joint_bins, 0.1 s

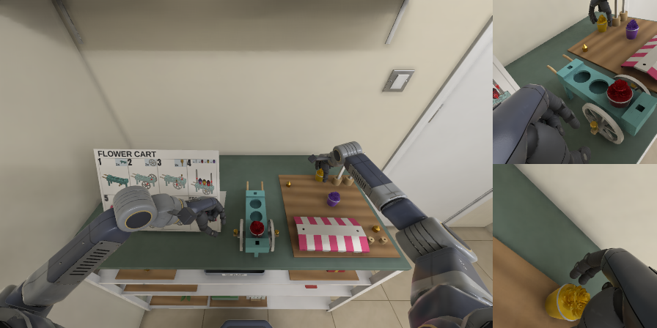R joints 40 67 -68 54 45 -57 11, 687 -349 49, 0 -12 -99, 100 -1 0, 67, tips 15 6 125, 24 87 125, 6 87 126, -10 40 66, -21 39 60. L joints 66 55 -82 126 65 -72 35, 374 81 137, -18 -36 -91, -90 43 0, 14, tips 15 -26 124, 15 -68 126, 7 -44 74, -10 -40 66, -22 -40 59. Torso joints 540. Base. Head 0 41. Camera 118 0 609, 75 0 -66, 0 -100 0

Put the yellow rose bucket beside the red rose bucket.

128 128 128 128 128 128 128 158 128 128 128 128 128 128 128 128 128 128 128 128 128 128 128 128 128 128 128 128 128 128 39 128 128 128 128 128 128 128 128 128 128 128 128 128 128 128 128 128 128 128 128 128
